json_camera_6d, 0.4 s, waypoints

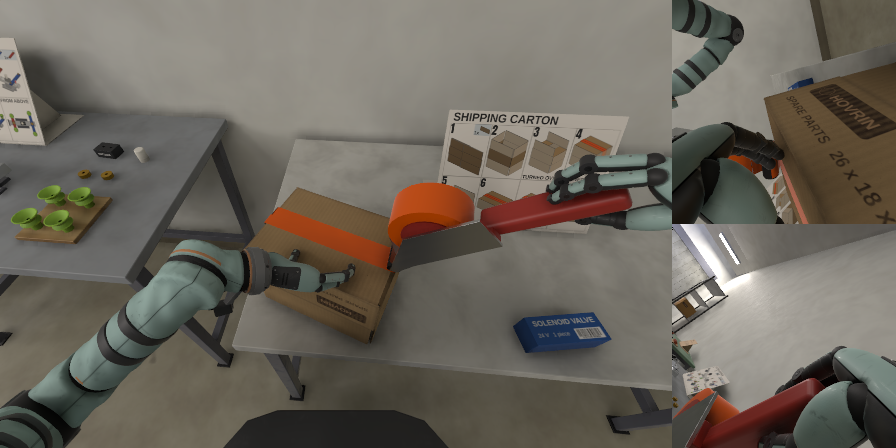R 237 -22 298, -68 9 73, -56 -71 -43, 16, tips 9 23 104, 18 50 105, 4 54 106. L -24 67 490, 37 -20 91, -91 -28 31, 81, tips 12 13 102, 18 -88 104, 4 -89 105. Base. Head 0 45. Camera 621, 0 -64 -76
{"right": {"position": [0.237, -0.022, 0.298], "rotation": [-0.481, 0.699, -0.528, -0.558, -0.709, -0.430], "gripper": 0.016, "thumb": [0.009, 0.023, 0.104], "index": [0.018, 0.050, 0.105], "middle": [0.004, 0.054, 0.106]}, "left": {"position": [-0.024, 0.067, 0.490], "rotation": [-0.190, 0.939, 0.288, -0.910, -0.278, 0.309], "gripper": 0.081, "thumb": [0.012, 0.013, 0.102], "index": [0.018, -0.088, 0.104], "middle": [0.004, -0.089, 0.105]}, "base": [0.000, 0.000, 0.000], "head": [-0.001, 0.781]}

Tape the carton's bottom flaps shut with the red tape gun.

{"right": {"position": [0.273, -0.002, 0.295], "rotation": [-0.485, 0.695, -0.530, -0.513, -0.717, -0.472], "gripper": 0.001, "thumb": [0.020, 0.052, 0.092], "index": [0.016, 0.027, 0.092], "middle": [0.004, 0.044, 0.101]}, "left": {"position": [-0.024, 0.070, 0.496], "rotation": [-0.192, 0.940, 0.281, -0.913, -0.276, 0.302], "gripper": 0.073, "thumb": [0.026, 0.007, 0.104], "index": [0.022, -0.074, 0.108], "middle": [0.004, -0.089, 0.105]}, "base": [0.000, 0.000, 0.000], "head": [-0.001, 0.781]}
